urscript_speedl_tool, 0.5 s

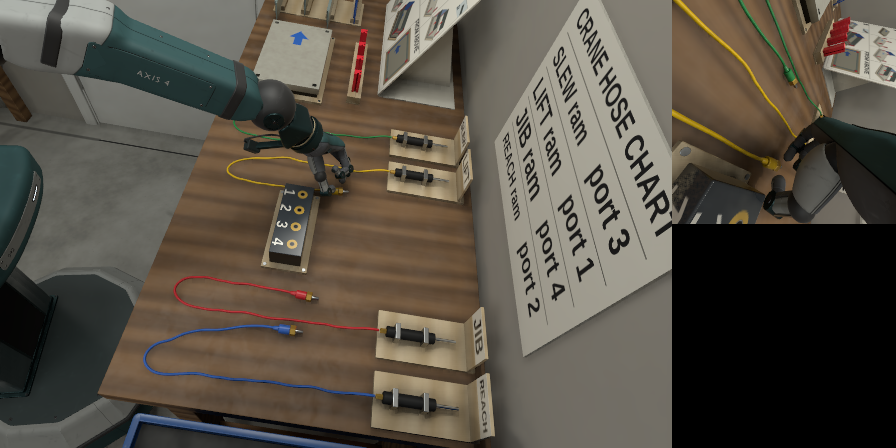R 80 631 509, 40 80 -45, 52 21 83, 14, tips 17 27 107, 17 67 108, 6 44 74. Camera 653, 10 83 56, 99 -11 0

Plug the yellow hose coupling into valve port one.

speedl(in_tool([0.017, 0.002, 0.021, 0.00, 0.00, 0.00]), a=5)
rq_move(218)
set_thumb([0.000, 0.000, 0.000])
set_index([0.000, 0.000, 0.000])
set_middle([0.000, 0.000, 0.000])
